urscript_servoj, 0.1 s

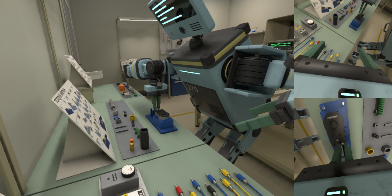R joints 118 22 -82 128 -89 98 12, 343 -50 92, 0 -1 -100, 100 6 0, 11. L joints 135 127 -89 128 140 -78 -64, 274 405 195, 34 -75 -58, -91 -41 0, 110. Torso joints 332. Base. Camera 631 651 368, -31 -91 -28, -94 34 -6
servoj([2.0575, 0.3839, -1.4343, 2.2326, -1.5577, 1.7077, 0.2176]) # right
rq_move(230) # right
servoj([2.3490, 2.2139, -1.5492, 2.2324, 2.4446, -1.3618, -1.1214]) # left
rq_move(0) # left
set_torso([0.332])
set_base([0.000, 0.000, 0.0000])

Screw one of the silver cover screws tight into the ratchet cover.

servoj([2.0517, 0.3843, -1.4283, 2.2283, -1.5639, 1.7135, -0.1810]) # right
